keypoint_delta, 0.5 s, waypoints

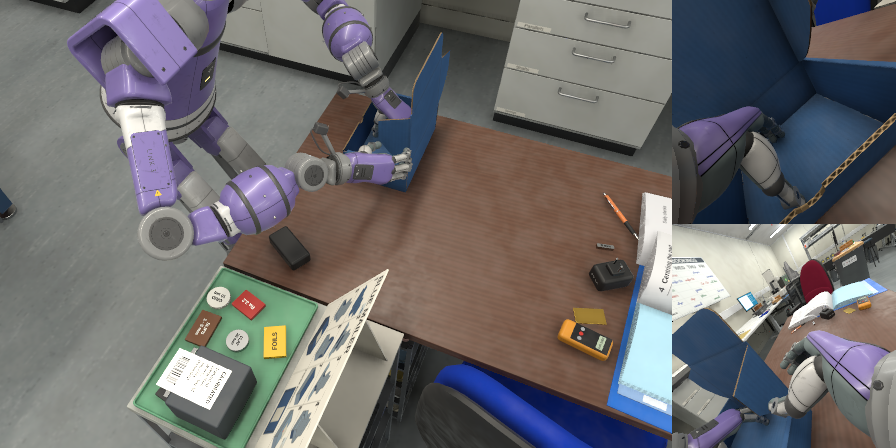R 80 874 846, 39 42 82, 90 0 -43, 49, tips 15 16 124, 21 81 125, 4 79 125, -13 78 122. L 103 1016 1014, 2 100 -2, -82 3 58, 90, tips 14 7 124, 21 -98 126, 3 -98 125, -13 -99 122. Base. Camera 1771, -3 80 60, 100 4 0

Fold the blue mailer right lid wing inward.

R488501490495500501503501498t500498500i500500500m500501500r500503500 L498508501504499497496499502t501497501i500501500m501501500r500500500 B500500500
